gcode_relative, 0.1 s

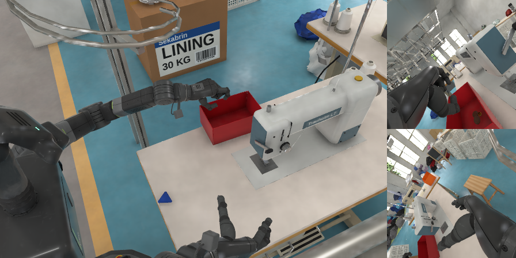R 474 -194 1080, 61 76 -24, 66 -65 -39, 96, tips 15 -12 123, 21 106 124, 4 106 125, -13 107 122, -28 104 102. L 662 270 945, 61 -8 -79, -77 20 -61, 17, tips 17 -25 106, 17 -70 108, 6 -44 74, -10 -40 66, -21 -39 59. Camera 276 -457 1726, 23 63 -75, 91 -41 -6

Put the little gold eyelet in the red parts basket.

T2 G91 G1 X-9.4 Y-1.6 Z5.1 A0.1 B-2.4 C-0.3 S17.3
